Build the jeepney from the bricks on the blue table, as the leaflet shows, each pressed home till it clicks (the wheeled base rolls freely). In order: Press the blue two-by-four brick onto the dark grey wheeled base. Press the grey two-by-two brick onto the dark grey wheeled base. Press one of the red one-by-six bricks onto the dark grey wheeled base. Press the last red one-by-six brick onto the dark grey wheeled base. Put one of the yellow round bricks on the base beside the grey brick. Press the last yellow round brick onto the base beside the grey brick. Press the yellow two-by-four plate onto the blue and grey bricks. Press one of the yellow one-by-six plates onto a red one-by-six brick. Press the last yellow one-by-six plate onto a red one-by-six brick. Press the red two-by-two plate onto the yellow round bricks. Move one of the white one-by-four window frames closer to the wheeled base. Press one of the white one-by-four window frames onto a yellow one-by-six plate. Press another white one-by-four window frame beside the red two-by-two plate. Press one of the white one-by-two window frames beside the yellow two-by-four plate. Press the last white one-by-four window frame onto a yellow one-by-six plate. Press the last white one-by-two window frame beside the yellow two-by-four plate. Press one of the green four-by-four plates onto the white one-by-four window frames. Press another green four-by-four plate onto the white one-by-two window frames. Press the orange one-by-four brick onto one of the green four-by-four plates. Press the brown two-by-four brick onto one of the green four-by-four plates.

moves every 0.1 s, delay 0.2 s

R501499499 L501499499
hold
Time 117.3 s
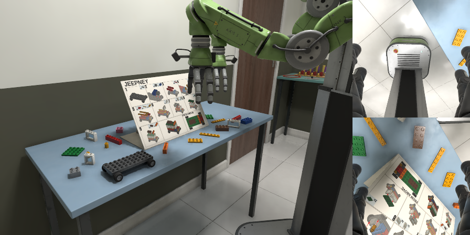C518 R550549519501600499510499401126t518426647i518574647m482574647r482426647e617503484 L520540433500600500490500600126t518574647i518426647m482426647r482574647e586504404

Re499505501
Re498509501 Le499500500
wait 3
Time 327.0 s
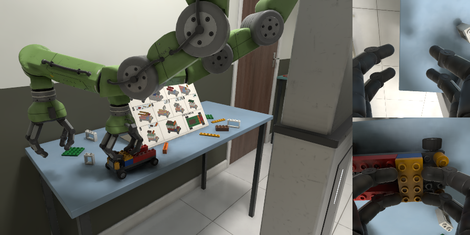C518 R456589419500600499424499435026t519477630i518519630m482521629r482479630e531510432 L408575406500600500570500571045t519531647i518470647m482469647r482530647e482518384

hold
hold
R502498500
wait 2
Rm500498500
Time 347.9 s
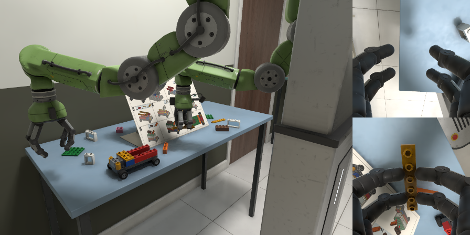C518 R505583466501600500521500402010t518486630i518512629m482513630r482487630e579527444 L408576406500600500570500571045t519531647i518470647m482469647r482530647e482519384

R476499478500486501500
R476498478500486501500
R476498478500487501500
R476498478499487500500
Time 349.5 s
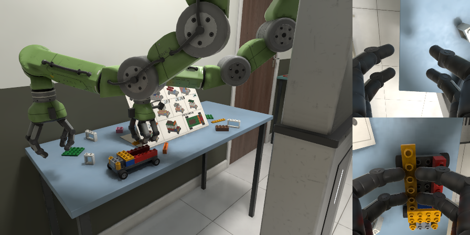C518 R469585437501600500563499423010t518486630i518512630m482513630r482487630e547520440 L408576405500600500570500571045t519531647i518470647m482469647r482530647e482519384

R494502495
R496500497
R498500498
hold
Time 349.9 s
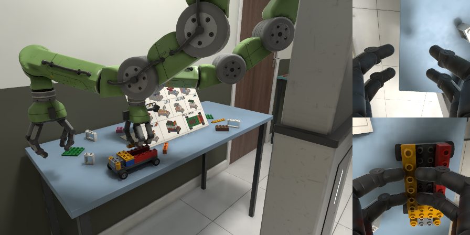C518 R467586435501600500563500423010t518486630i518512630m482513630r482487630e544519440 L408576405500600500570500571045t519531647i518470647m482469647r482530647e482519384

hold
R501499500
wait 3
R501500500
R501501499
R500502499
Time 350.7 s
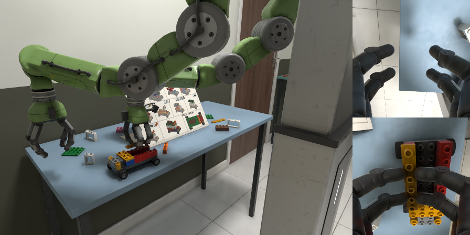C518 R466587435500600500563500423010t518486630i518512630m482513630r482487630e544519440 L408576405500600500570500571045t519531647i518470647m482469647r482530647e482519384

R500502500501500500500
R501502500t500500501
R501503499
R501503499501500500500
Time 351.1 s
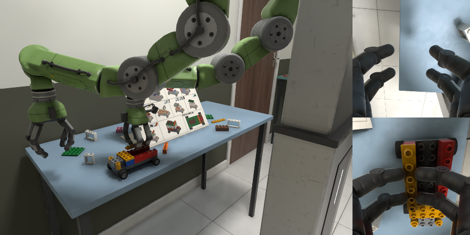C518 R466588435501600501563500423010t518486630i518512630m482513630r482487630e543519439 L408576405500600500570500571045t519531647i518470647m482469647r482530647e482519384

hold
R501500500
R501500500500500500500t500500499
hold
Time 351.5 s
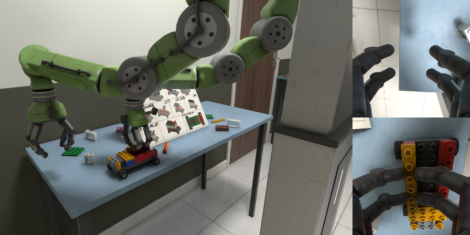C518 R466589435501600502563501423010t518486630i518512630m482513630r482487630e543519439 L408576405500600500570500571045t519531647i518470647m482469647r482530647e482519384

hold
Rt500501499i500498498
hold
hold
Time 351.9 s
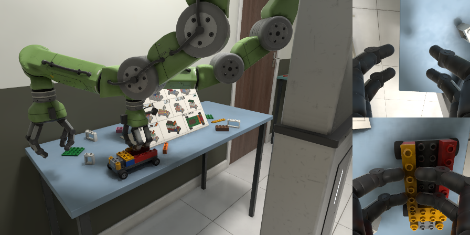C518 R466589435501600502563501423011t518485630i518512630m482513630r482487630e543519439 L408576405500600500570500571045t519531647i518470647m482469647r482530647e482519384

hold
hold
R501499499501501500500
R501500499
hold
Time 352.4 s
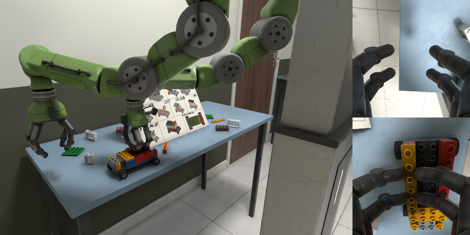C518 R466589435501600502563501422011t518486629i518512629m482513630r482487630e542519439 L408576405500600500570500571045t519531647i518470647m482469647r482530647e482519384

R502501500
hold
hold
R501500500i500498499
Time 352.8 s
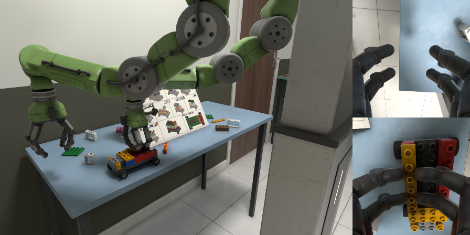C518 R466589435501600502563501422011t518486629i518512629m482513630r482487630e542519439 L408576405500600500570500571045t519531647i518470647m482469647r482530647e482519384

hold
hold
hold
R502501500t500502499i500497499m500496498r500505497
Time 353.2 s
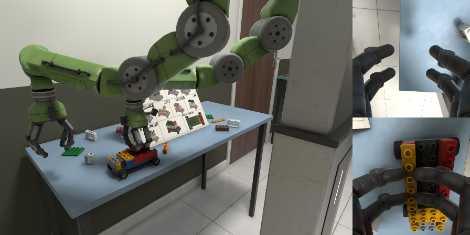C518 R466590435501600502563501422011t518486629i518512629m482513630r482487630e542519439 L408576405500600500570500571045t519531647i518470647m482469647r482530647e482519384

Rt500503499i500495498m500494497r500507497
R502502500
R502503500
R503504500
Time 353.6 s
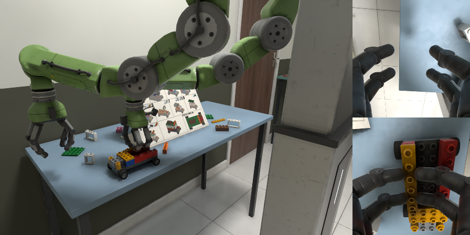C518 R466590435501600502563501422010t518486629i518512629m482513629r482487630e542519439 L408576405500600500570500571045t519531647i518470647m482469647r482530647e482519384

R504506500
R504507500
R505508500
R505509500
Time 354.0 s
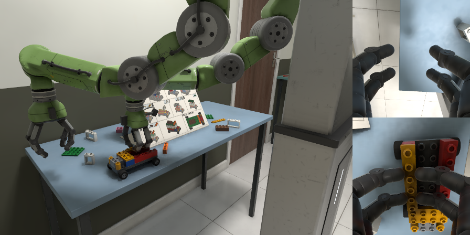C518 R466590435500600502563502422011t518486629i518512629m482513629r482487630e543519439 L408576405500600500570500571045t519531647i518470647m482469647r482530647e482519384

R505510500
R505509500
R506510500
hold
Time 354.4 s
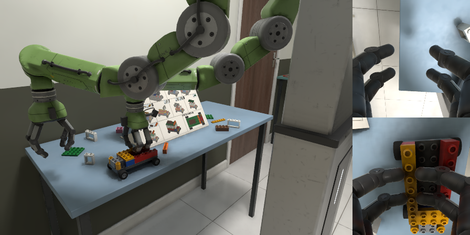C518 R466591435500600502563502422011t518485629i518512629m482513629r482487629e543519439 L408576405500600500570500571045t519531647i518470647m482469647r482530647e482519384

R506510500
hold
hold
hold
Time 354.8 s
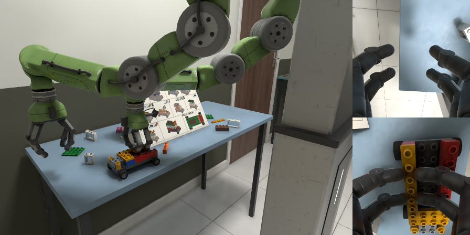C518 R466591435500600502563502422011t518485629i518512629m482513629r482487629e543519439 L408576405500600500570500571045t519531647i518470647m482469647r482530647e482519384

R506509500
R505508500
R504506500
R504504500
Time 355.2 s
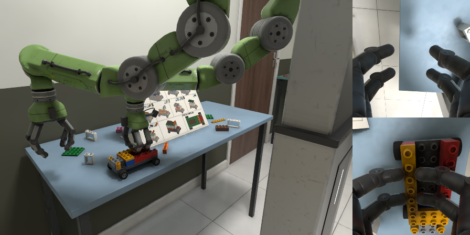C518 R466591435500600502563502422011t518485629i518512629m482513629r482487629e543519439 L408576405500600500570500571045t519531647i518470647m482469647r482530647e482519384

R503503500
R502501500
R502500500
R502500500
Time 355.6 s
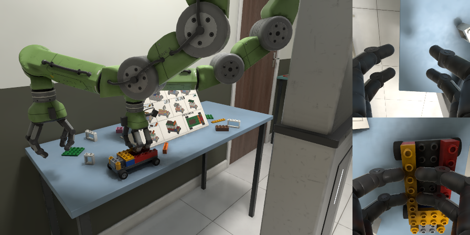C518 R466591435501600502563501422011t518486629i518512629m482513629r482487629e542519439 L408576405500600500570500571045t519531647i518470647m482469647r482530647e482519384

R501499500t500502499m500495498r500505498
Rt500501499i500498499m500498499r500502499
Rt500499500i500501500m500501500r500499500
Rt500498500i500502500m500502500
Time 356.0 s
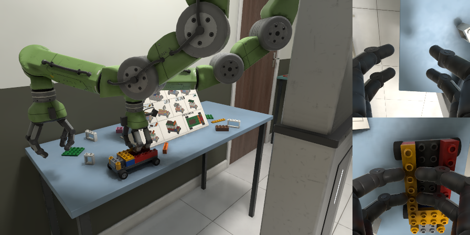C518 R466590435501600502563501422010t518486630i518512630m482513630r482487630e542519439 L408576405500600500570500571045t519531647i518470647m482469647r482530647e482519384

Rt500497500i500503500m500503500r500497500
Rt500497500i500504500m500503500r500496500
Rt500496500i500506500m500504500r500494500
Rt500497501i500505501m500504501r500495501
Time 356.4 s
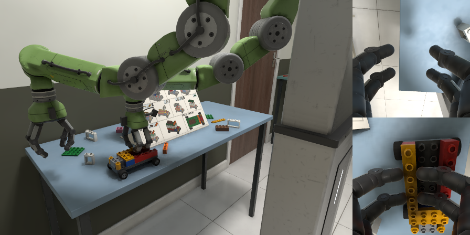C518 R466591435501600502563501422016t518483630i518515630m482516630r482485630e542519439 L408576405500600500570500571045t519531647i518470647m482469647r482530647e482519384

hold
hold
hold
hold
hold
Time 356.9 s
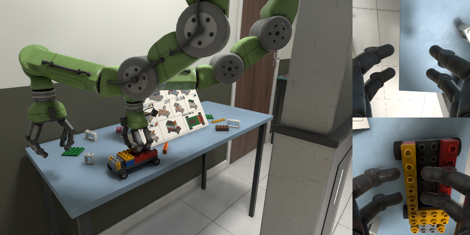C518 R466590435501600502563501422024t518480631i518519630m482519631r482480630e542519439 L408576405500600500570500571045t519531647i518470647m482469647r482530647e482519384

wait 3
R502497500
R503495501
R503491502499500500500
R504486503
R506482505499500501500
R509481508e509505504
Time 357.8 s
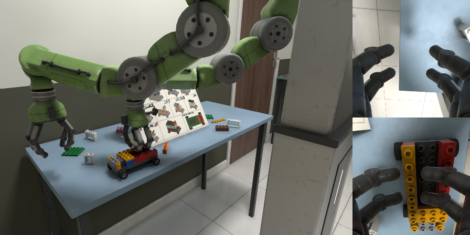C518 R466588435501600502563501422024t518480631i518519630m482520631r482480630e544519439 L408576405500600500570500571045t519531647i518470647m482469647r482530647e482519384

R518484515499500500500
R526488523
R533494529
R536499531500501499500
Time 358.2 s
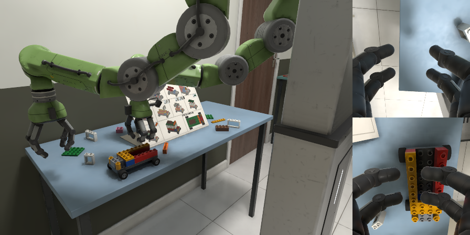C518 R472581440500600500563500422024t518480631i518519630m482520631r482480630e551522442 L408576405501600500570499571045t519531647i518470647m482469647r482530647e482519384

R537501532
R537501533500501499500
R537501533
R536500532
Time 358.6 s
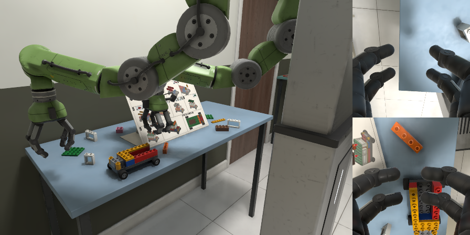C518 R488580455500600500562500421024t518480631i518519630m482520631r482480630e565525445 L408576406501600500570500571045t519531647i518470647m482469647r482530647e482519384

R537500532500501499500
R537500532
R537500531501501500500
R536500531501501500500
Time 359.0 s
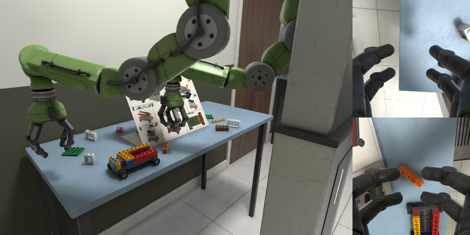C518 R501580467500600499561499421024t518480631i518519630m482520631r482480630e577527445 L408576405501600500570499571045t519531647i518470647m482469647r482530647e482519384

R536500531
R537500532501501499500
R536500531
R536500531
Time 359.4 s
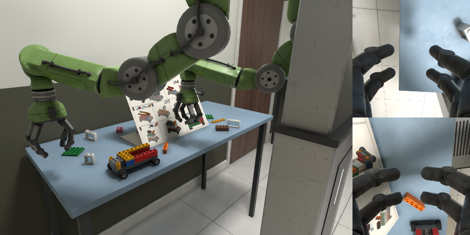C518 R519580481500600499560499420024t518480631i518519630m482520631r482480630e585528443 L408576405500600500570500571045t519531647i518470647m482469647r482530647e482519384

R536500532500501500500
R535500532
R535501532501501499500
R534501533501501499500
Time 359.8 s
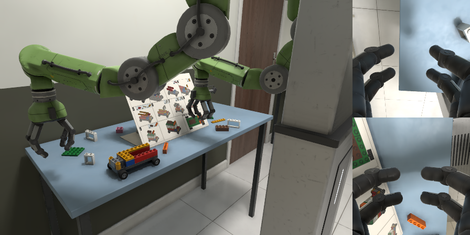C518 R532580493500600499559499419024t518480631i518519630m482520631r482480630e588528441 L408576406500600500570500571045t519531647i518470647m482469647r482530647e482519384

R531501534501501499500
R528502536501501499500
R524502538501501499500
R522503539501502499500
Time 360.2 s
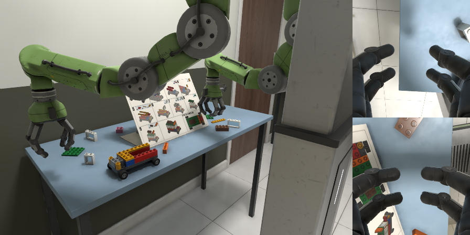C518 R546581509500600499558499418024t518480631i518519630m482520631r482480630e586529444 L408576406500600500570500571045t519531647i518470647m482469647r482530647e482519384

R519503539
R517503539501501500500
R514502539501501500500
R513502539501502500500
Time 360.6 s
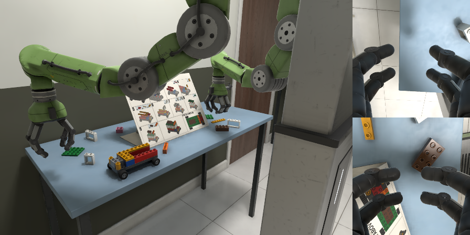C518 R554582523501600499556499417024t518480631i518519630m482520631r482480630e583529454 L408576406500600500570500571045t519531647i518470647m482469647r482530647e482519384

R512504538
R511507535
R508513527501501499500
R505518519
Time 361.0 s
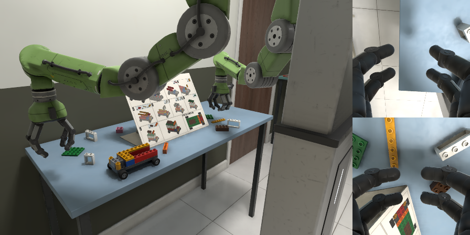C518 R560584539500600499555499416024t518480631i518519630m482520631r482480630e581527467 L408576406500600500570500571045t519531647i518470647m482469647r482530647e482519384

R501522511
R499522506
R498520503
R499517502
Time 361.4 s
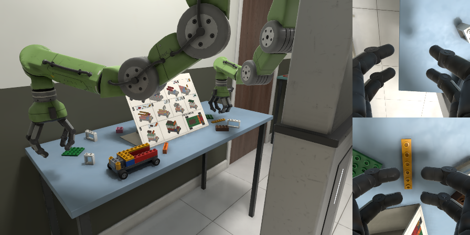C518 R561592547501600499554498416024t518480631i518519630m482520631r482480630e580527473 L408576406500600500570500571045t519531647i518470647m482469647r482530647e482519384

R499513502
R500508501
R500503500
hold
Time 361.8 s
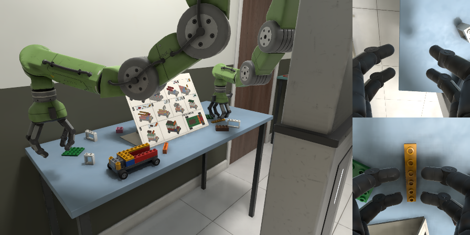C518 R561599548501600499554499416024t518480631i518519630m482520631r482480630e579527474 L408576406500600500570500571045t519531647i518470647m482469647r482530647e482519384

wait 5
R500499499
hold
hold
hold
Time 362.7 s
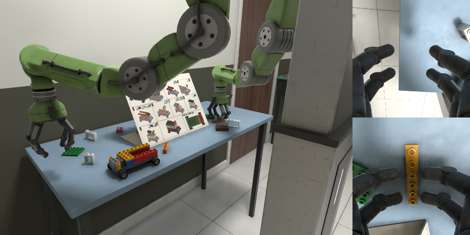C518 R561599548501600500554499416024t518480631i518520630m482520631r482480630e579527474 L408576406500600500570500571045t519531647i518470647m482469647r482530647e482519384

R500501499
R500502499
R501503499
R501504499
R500505499500501501500
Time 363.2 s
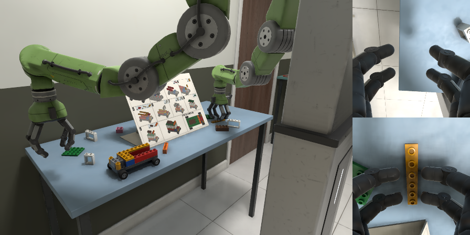C518 R561600548501600500554499416024t518480631i518519630m482520631r482480630e579528474 L408576406500600500570500571045t519531647i518470647m482469647r482530647e482519384

R500505498
R500505498
R500504499
R500503500
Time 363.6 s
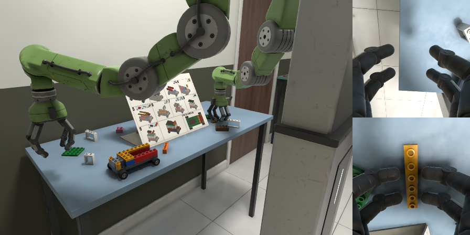C518 R561603547500600499553499415024t518480631i518520630m482520631r482480630e580528474 L408576406500600500570500571045t519531647i518470647m482469647r482530647e482519384

R501502499
R501501499
R501501500
Ri500501500
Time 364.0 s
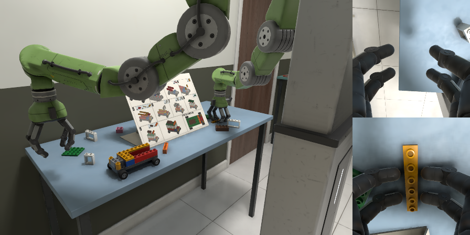C518 R560604547500600499553499415023t518480630i518519630m482520631r482480630e579528474 L408576406500600500570500571045t519531647i518470647m482469647r482530647e482519384

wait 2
Rm500501500
Rt500503500i500498500m500498500r500502500
Rt500505500i500496500m500495500r500505500
hold
Ri500496500m500495500r500505500
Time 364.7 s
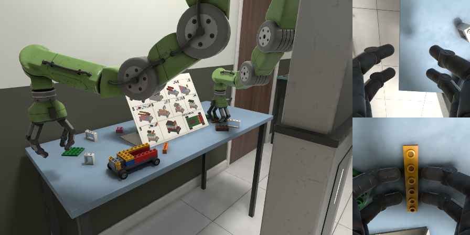C518 R560604548500600500553499415022t518482630i518519630m482519630r482481630e579528474 L408576406500600500570500571045t519531647i518470647m482469647r482530647e482519384

Rt500502501i500496501m500496501r500504501
Rt500502501i500496501m500496501r500504501
Rt500503500i500496500m500501500r500499500
Rt500500499i500498498m500498498r500502498
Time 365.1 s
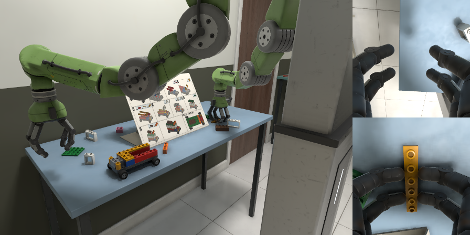C518 R561604548500600500553499415014t518485631i518515631m482515631r482486631e579528474 L408576406500600500570500571045t519531647i518470647m482469647r482530647e482519384

Rt500501498i500495497m500494497r500506497
Rm500494497
Ri500496498m500495498
Rr500505498
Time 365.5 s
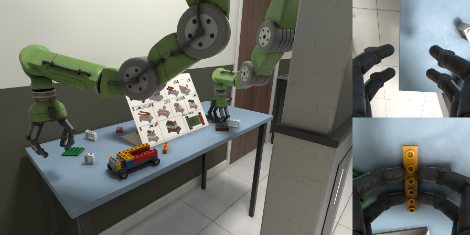C518 R561604548500600500553499415012t518486630i518514630m482513630r482486630e579528474 L408576406500600500570500571045t519531647i518470647m482469647r482530647e482519384

R500499499
R500498499i500497499
R501497499
R501495499t500502499
R501494499
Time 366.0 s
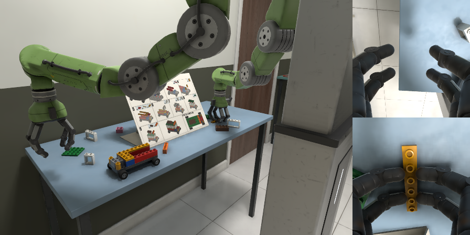C518 R560604547500600499553499415011t518486630i518513629m482513630r482487630e579528474 L408576406500600500570500571045t519531647i518470647m482469647r482530647e482519384

R500493500
R500493500
R501494500
R501496499
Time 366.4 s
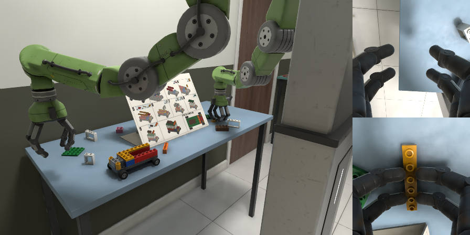C518 R560601548500600500553500415010t518486630i518513630m482513630r482487630e580528474 L408576406500600500570500571045t519531647i518470647m482469647r482530647e482519384

R501497499
hold
hold
hold
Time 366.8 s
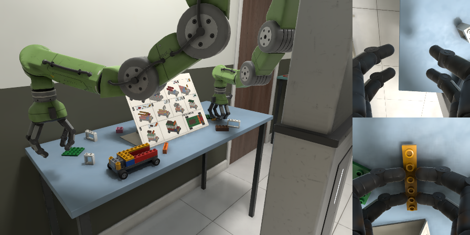C518 R561600547500600500553499415010t518486630i518513630m482513630r482487630e580528473 L408576406500600500570500571045t519531647i518470647m482469647r482530647e482519384

R500497500
R500495499
R501492498
R501489497
R501485497
